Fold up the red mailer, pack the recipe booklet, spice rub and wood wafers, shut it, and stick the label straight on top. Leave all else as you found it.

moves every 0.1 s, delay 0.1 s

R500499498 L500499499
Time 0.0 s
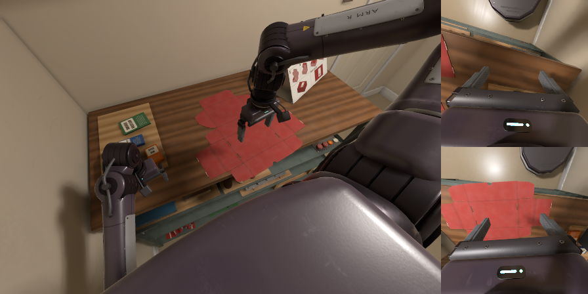C556 R530617345500600500418500442110e591515317 L440647304500600500418500442110e456620219 E466556

B500498499
B499493498
B497485496
B495477494
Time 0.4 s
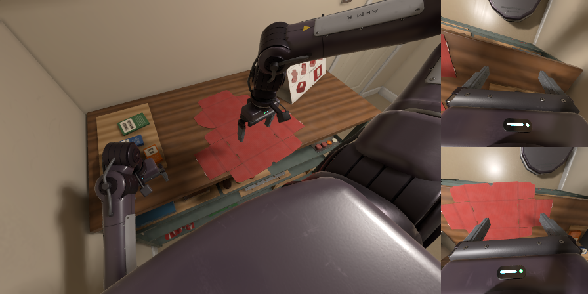C556 R531617345500600500418500442110e592516317 L441647304500600500418500442110e456620219 E466556

L503499499 B494471492
B494465491
B493459490
B491454488
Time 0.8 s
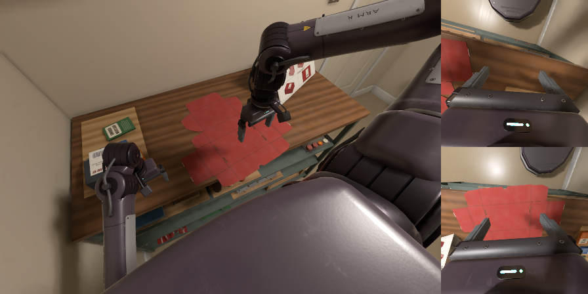C556 R530617345500600500418500442110e589516317 L440647304500600500418500442110e454620218 E466556

B490451487
B490448486
B490446485
B489444485
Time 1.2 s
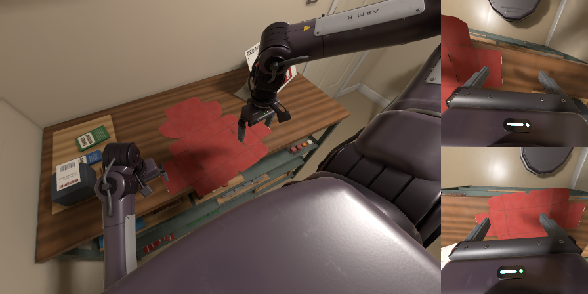C556 R530617345500600500418500442110e588516316 L440647304500600500418500442110e453620217 E466556

B489444485
B489445486
B490447486
B490450487
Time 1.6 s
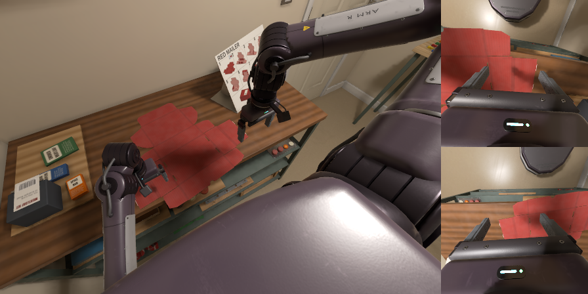C556 R530617345500600500418500442110e588516316 L440647304500600500418500442110e453620217 E466556

B491454487
B492459489
B494464490
B495469492
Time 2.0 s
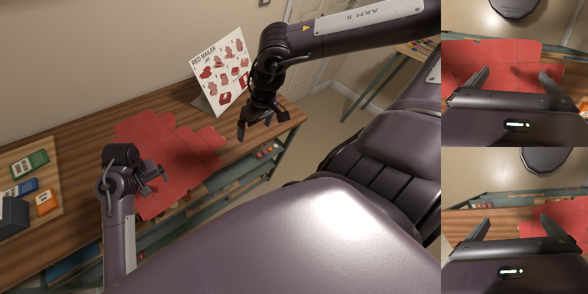C556 R530617345500600500418500442110e588515316 L439647303500600500418500442110e453620217 E466556

B495476494
B496483496
B498491497
hold
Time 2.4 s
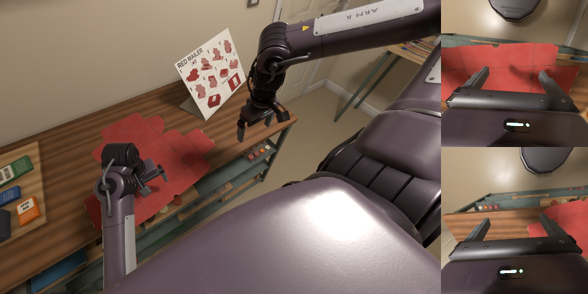C556 R529617345500600500418500442110e589515316 L439647303500600500418500442110e454620218 E466556

hold
hold
hold
hold
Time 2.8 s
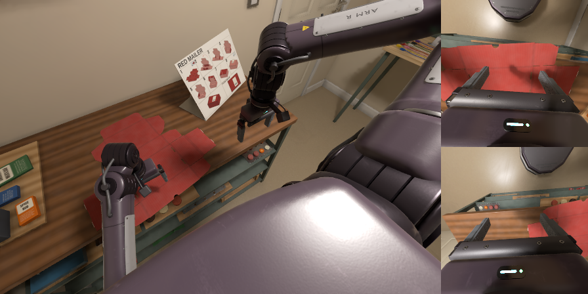C556 R530617345500600500418500442110e591515317 L440647304500600500418500442110e456620219 E466556

hold
hold
hold
hold
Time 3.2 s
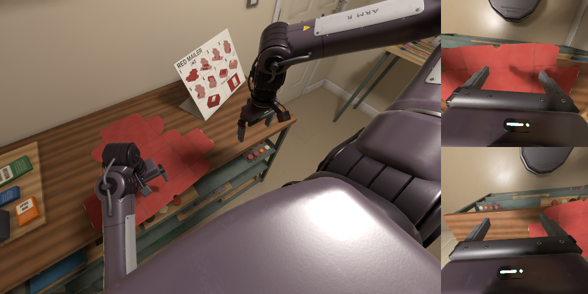C556 R530617345500600500418500442110e591516317 L440647304500600500418500442110e455620219 E466556

hold
R500501499 L500501499
R501507499e499507501 L500507499e499507502
R500514498e499516500 L500514498e499516502
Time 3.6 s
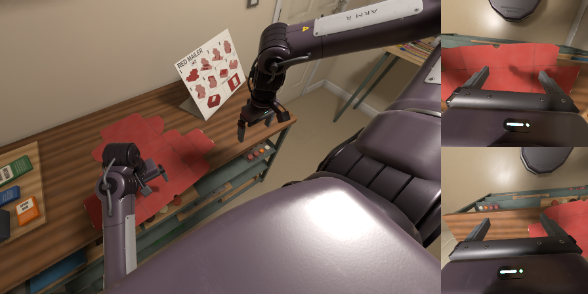C556 R530618345500600500418500442110e591515317 L440647304500600500418500442110e456619219 E466556

R500517498e499520500 L500518498e500520502
R500515499e499517501 L500516499e500517502
R500510499e498510501 L500510499e500510502
R500503498
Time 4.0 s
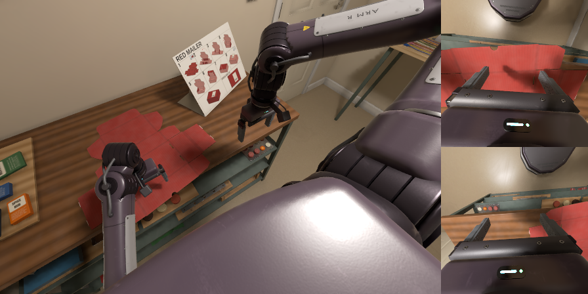C556 R530617345500600500418500442110e591515317 L440647304500600500418500442110e456619219 E466556

hold
hold
hold
hold
L499499500
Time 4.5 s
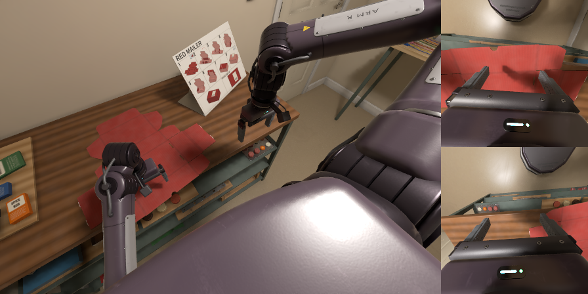C556 R530617345500600500418500442110e591515317 L440647304500600500418500442110e456620219 E466556

L498497503502502502500
L495492510505505504500
L493486518508509507500
L492480525511512511500
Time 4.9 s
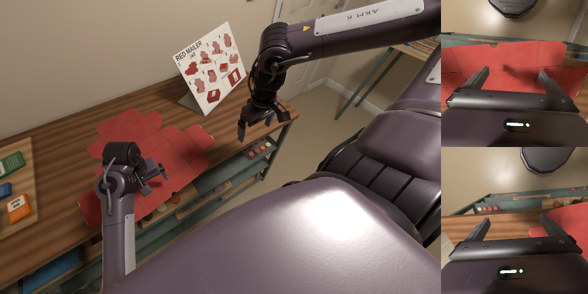C556 R530617345500600500418500442110e591515317 L439645306497600503416499445110e454620220 E466556

L491474531514516513500
L493468536516520515500
L498462540518523518500
L503458540518527520500
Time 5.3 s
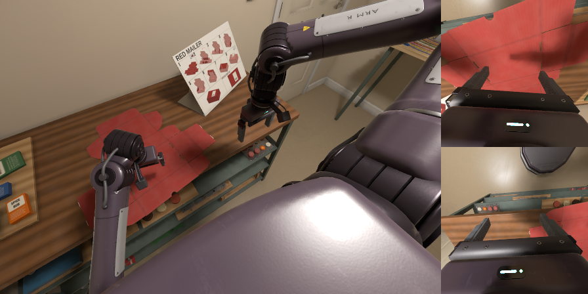C556 R530617345500600500418500442110e591515317 L435634320481595525406490466110e444618223 E466556

L509457538517531522500
L516459534516534523500
L522464527514536524500
L526472518511538525500e456471511
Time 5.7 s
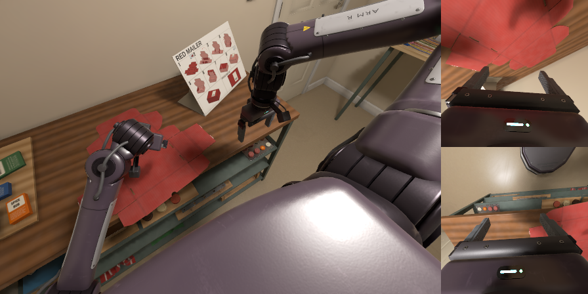C556 R530617345500600500418500442110e591516317 L439616338471576559408461504110e427611228 E466556

L527482509507537523500e456466511
L524492502503532518500e461463510
L520500496500526512500e465461509
L513506491498520507500e468459507
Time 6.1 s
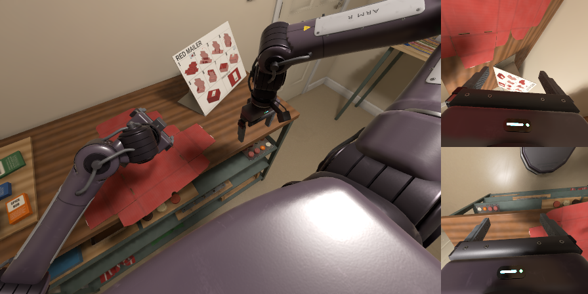C556 R530617345500600500418500442110e591516317 L450608343485560578440432541110e408597232 E466556

L504512487494515503500e471457506
L494516482490511501500e475456504
L483518477488507501500e478456500
L474518473486503501500e480456497
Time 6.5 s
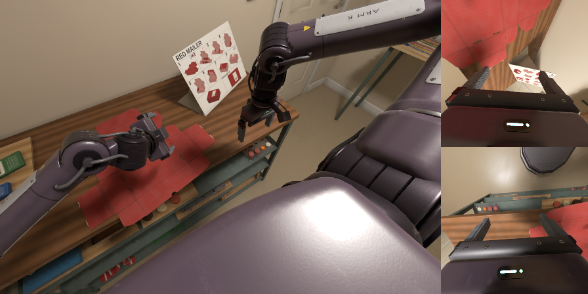C556 R530617345500600500418500442110e591516317 L452613338500566575457432560110e395578234 E466556

L467517470484500501500e483458495
L462515468483497500500e485460492
L459511467484493500500e489464491
L458507466485491501500e491467490
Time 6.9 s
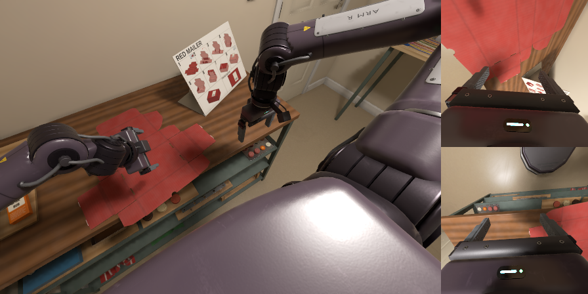C556 R530617345500600500418500442110e592516317 L439621326500582558458448574110e387559231 E466556

L460504465485490500500e494468490
L463501467487489500500e495473490
L466499470489489500500e497477491
L471498472490489500500e498482492
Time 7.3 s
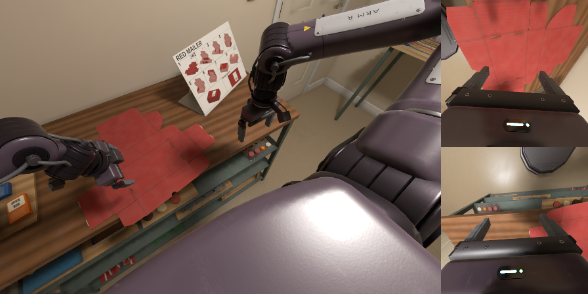C556 R531618345500600500418500442110e592516317 L422624311493592538446464576110e384546225 E466556

L477497476492491500500e499485493
L482497481494492500500e500486495
L488497485495494499500e500492497
L493498490497497500500e500497499
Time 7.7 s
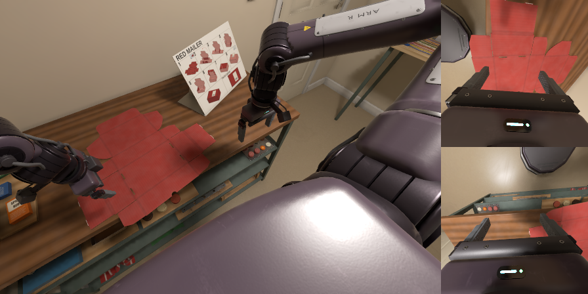C556 R531617345500600500418500442110e592516317 L411622300489596525435474571110e383538221 E466556

L497499496499499500500e500499500
hold
L500499499
hold
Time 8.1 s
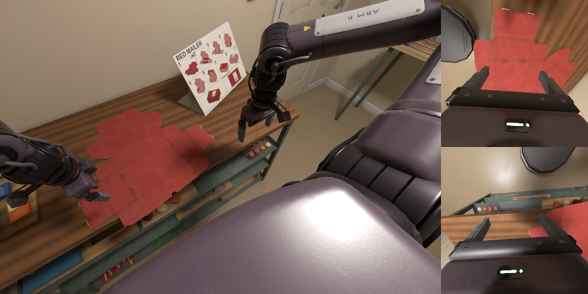C556 R531617345500600500418500442110e592516317 L409622298489597522433476570110e383537220 E466556

hold
hold
hold
L500499498
hold
L500499498
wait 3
R500499499
R501499500
R503499502501500501500
R505499503501500502500
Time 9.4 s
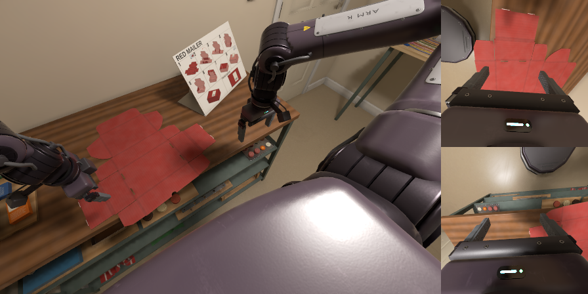C556 R531617345500600500418500442110e592516317 L409622298489597522433476570110e383537220 E466556

R506499504501501503500
R506500505501501504500
R506500505501500504500
R506501505501499504500
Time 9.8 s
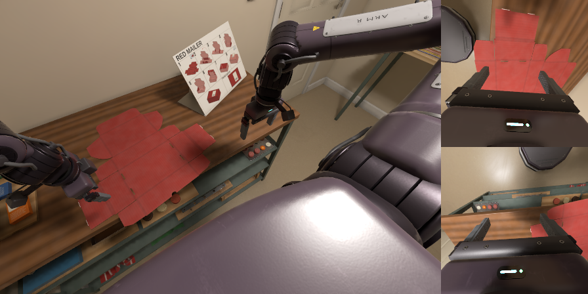C556 R533618348495600501418497443110e597520315 L409622298489597522433476570110e383537220 E466556

R505503505501499505500
R503504504500498505500
R501506503500497506500e510518496
R498507502501497507500e511526496
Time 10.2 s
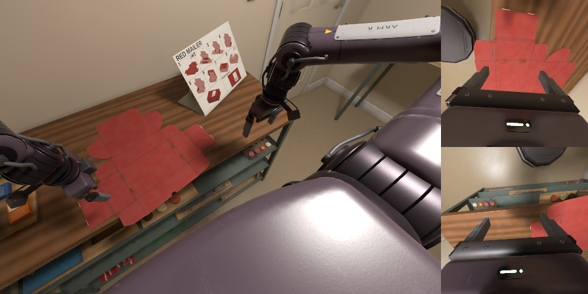C556 R534619351488599501420491441110e602525312 L409622298489597522433476570110e383537220 E466556

R494509501501495507500e508528499
R491510500500493507500e506529501
R486511499500492507500e504531503
R480511497501490508500e501534505
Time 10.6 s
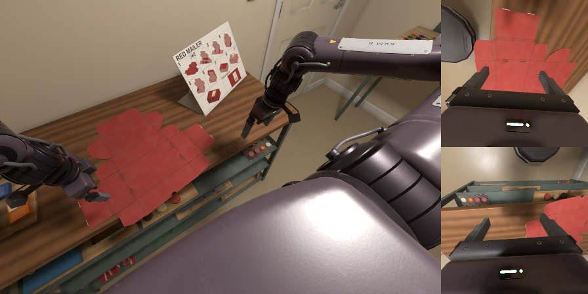C556 R532623352477597500426482435110e606535310 L409622298489597522433476570110e383537220 E466556

R475512496502489508500
R469510495502487507500
R466510494502485507500e488534514
R463507494503483507500e484526516
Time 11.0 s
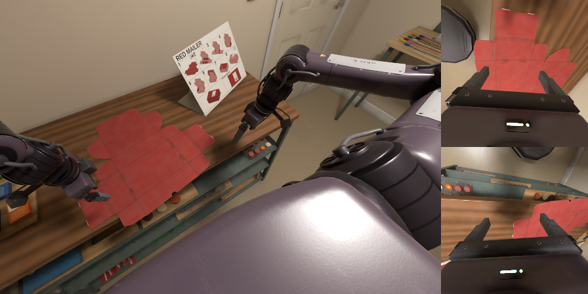C556 R521629351466594496441476423110e605549313 L409622298489597522433476570110e383537220 E466556

R460505494505482506500e480523518
R459504492505481504500e477519520
R460501492506480503500e473514522
R460499493508479503500e472511521
